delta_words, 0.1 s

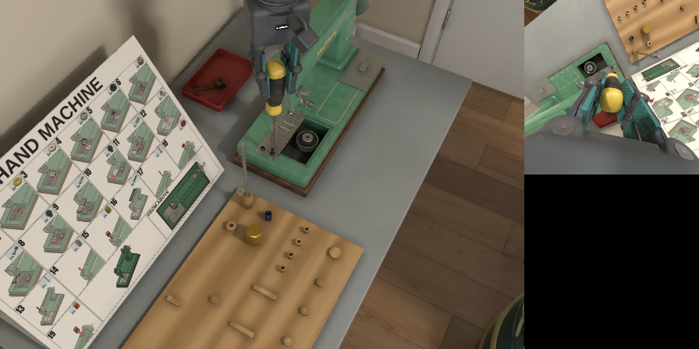R 15 598 598, -1 100 -1, -97 -1 -24, 28. Base. Camera 840, -1 82 57, 100 1 0

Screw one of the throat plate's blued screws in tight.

R down 3 near 2 cw 25 tipright 1 close 28 B500500500
